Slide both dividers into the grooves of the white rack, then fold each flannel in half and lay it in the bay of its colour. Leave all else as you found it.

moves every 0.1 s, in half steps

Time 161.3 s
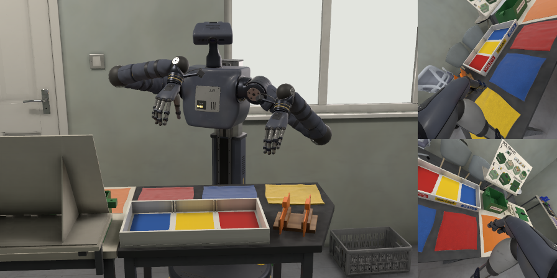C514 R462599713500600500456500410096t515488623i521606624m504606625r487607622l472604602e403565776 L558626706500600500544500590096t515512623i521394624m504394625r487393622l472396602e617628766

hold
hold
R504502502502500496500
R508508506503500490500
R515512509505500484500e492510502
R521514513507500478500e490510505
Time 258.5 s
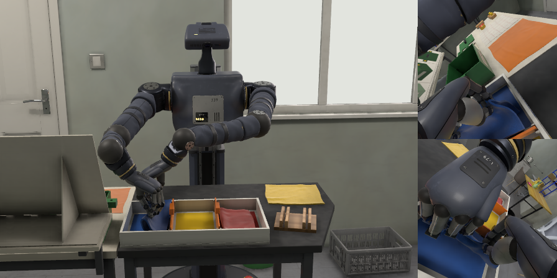C514 R453646598500600500600500503000t515546621i518559626m503556624r487551622l472553610e417606670 L452645625500600500600500504000t515457623i525444626m503442627r487450622l472448609e539595671

R478514501 L478516501
R480514499 L480514499
R482512499 L482510499
R484510499 L484510499
R486510499 L486510499
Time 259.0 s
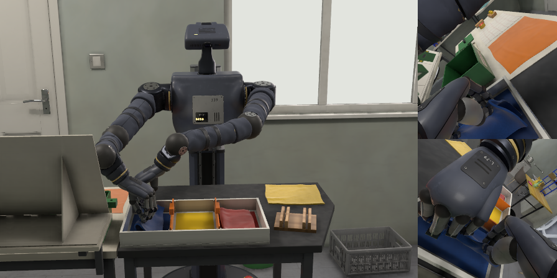C514 R447649598500600500600500504000t515546621i518559626m503556624r487551622l472553610e416607670 L446649625500600500600500504000t515457623i525444626m503442627r487450622l472448609e532597673

R486508499 L488508499
R488504499 L490506501
R492502500 L492504500
R496502500 L496504500
R498502502 L498502500
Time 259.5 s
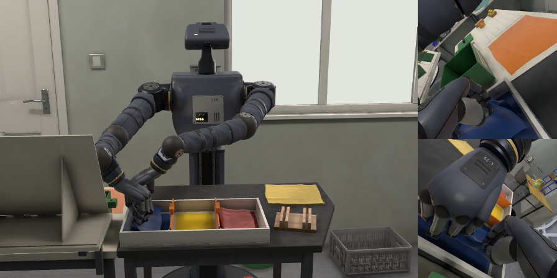C514 R445651598500600500600500503000t515546621i518559626m503556624r487551622l472553610e416606670 L444651625500600500600500504000t515457623i525444626m503442627r487450622l472448609e528598674

hold
R500500500
hold
hold
R502502500 L502502500
R504506500 L502506500
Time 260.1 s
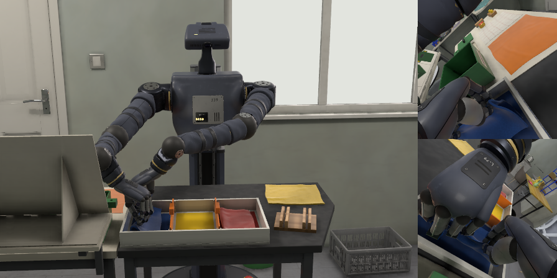C514 R445651598500600500600500503000t515546621i518559626m503556624r487551622l472553610e415607671 L444651625500600500600500504000t515457623i525444626m503442627r487450622l472448609e528598674

R504508500 L504508500
R504508500 L502506500
R500504500t503516493i502483494m501495498r500502500l500502500 Lt503480491i495514494m501509496r500498500l500498500
R496500500t501500500i503493498m501500500r500507500l501505500 L498500502t501496498i496506497m501504497r500494500l500495500
R494496500t500486503i503503499m501507501r500513501l500510500 L496498502t501511501i498495499m501496498r500491499l500487500
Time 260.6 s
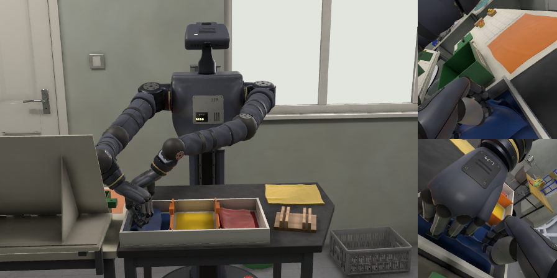C514 R445653598500600500600500503000t516545622i520559626m504556625r487555622l472556610e416607671 L444652625500600500600500504001t513458623i522443626m504441626r487447622l472445609e528598674

R494496502t499487503i502500499m501504501r500508500l500505499 L496498502t502509502i498498500m501500499r500492500l500494500
R494494502t499481502i501507499m501510500r500508499l501506499 L496494500t502515502i498491500m500494499r500489500l500491500
R494492500t500493501i500503500m500503500r500502499l500505500 L494490500t500509501i499495500m500496500r500494500
R494488500t500493500i500507500m500506500r500506500l500509500 L492486500t500508500i500493500m500493500r500492500l500492500
R494484500t500498500i500503500 L494482500t500501499i500498500m500498500r500497500l500496500
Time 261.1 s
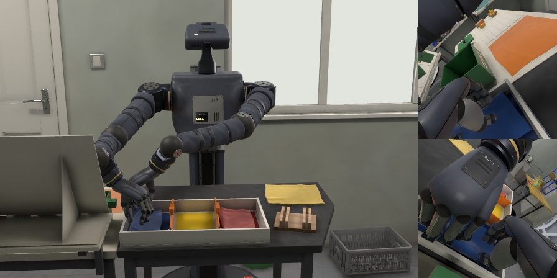C514 R443651598500600500600500503023t515527625i521565625m504565625r487565622l472567609e415606671 L442650625500600500600500504024t515473625i521434625m504434625r487434621l472433609e526597674

R494478500t500497499i500505500m500504500r500505500l500506500 L496478500t500503500i500496500m500496500r500495500l500495500
R496472500t500498500m500503500r500503500l500504500 L496474500i500497500m500497500l500496500
R500466500t500497500i500503500m500503500r500503500l500504500 L500466500t500504500i500496500m500496500r500496500l500496500
R504460502t500496500i500504500m500504500r500504500l500504500 L504460500t500503500i500497500m500497500r500497500l500497500
R506458502i500503500 L506458500t500503500m500497500r500497500l500497500
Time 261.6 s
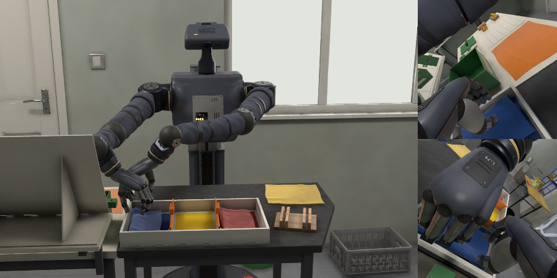C514 R443642598500600500600500503033t515523624i521571625m504571625r487571622l472574609e414603670 L442641625500600500600500504032t515477624i521429625m504429625r487429621l472427609e527593674

R510460501t500497500i500503500m500503500r500504500l500503500 L506462502t500503500i500497500m500497500r500497500l500497500e512474493
R508468500t500498500r500502500e498480496 L506468502
R506476498e498482496 L506478500
L504488500
R500498500
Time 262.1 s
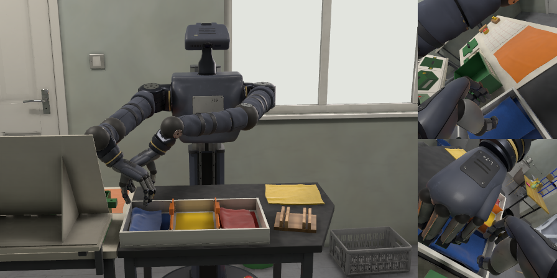C514 R444636598500600500600500503037t515521624i521573625m504573625r487574622l472576609e414600669 L444635625500600500600500504037t515479624i521427625m504427625r487426621l472425609e529589672

hold
hold
R504498504 L504500504
R510498508t500499500i500501500m500501500 L510498506t500501500l500499500
R517496513 L519496511
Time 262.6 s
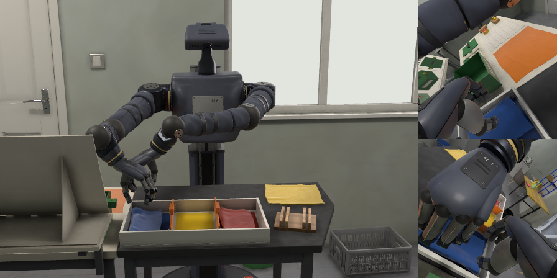C514 R445635599500600500600500503038t515520624i521573625m504574625r487574622l472576609e413601670 L445635626500600500600500504038t515480624i521427625m504427625r487426621l472424609e531589672

R527494515r500501500l500501500 L527494517i500499500m500499500r500499500
R539492520 L537492524t500501500
R547490526t500499500i500501500m500501500r500502500l500502500 L545490530t500501500i500499500m500498500r500498500l501499500
R556488533l500501500 L554490537i500499500m500499500
R566486537t500498500i500502500m500501500l500501500 L560492541t500502500i500499500m500499500l500498500
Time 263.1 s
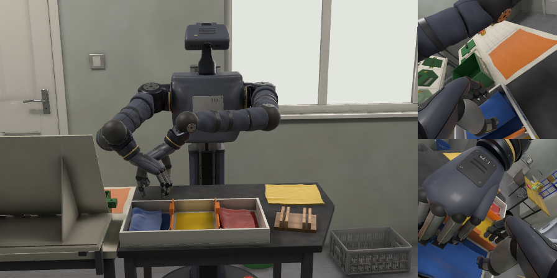C514 R457633605500600500600500503040t515519624i521575625m504575625r487576622l472577609e411606672 L456633634500600500600500504040t515481624i521425625m504425625r487424621l473423609e548589669

R574490544m500501500l500501500 L568494543i500499500m500499500
R576494548m500501500r500501500 L574496546502502498500i500499500r500499500e588494506
R576500548500502498500m500501500 L578498550i500499500m500499500e591494513
R576502548t500499500i500501500m500501500r500502500l500501500 L578498550502502500500t500501500i500498500m500499500r500498500l500499500e587498516
R576504550m500501500 L580502548i500499500r500499500e587502522
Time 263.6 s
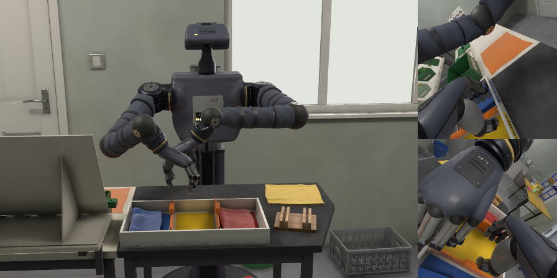C514 R478632618500600500600500503043t515518624i521576625m504576626r487577622l472578609e413613674 L477632647500600500600500503044t515482624i521424625m504424625r487423621l472421610e573588671

R576502548502502500500t500498500i500501500m500501500l500502500 L580502546t500502500i500499500m500499500r500499500l500498500e583502526
R578504546m500501500e524516499 L580504546502502498500i500499500m500499500e582504532
R580504546i500501500m500502500r500501500 L582506546m500498500r500499500e582504538
R582502546m500501500 L582506544500502500500i500499500m500499500e580502544
R582504548500502500500t501499500i500502500m500501500r500502500l500501500 L582510546t500501500i500499500m500499500r500498500l500499500e576506548
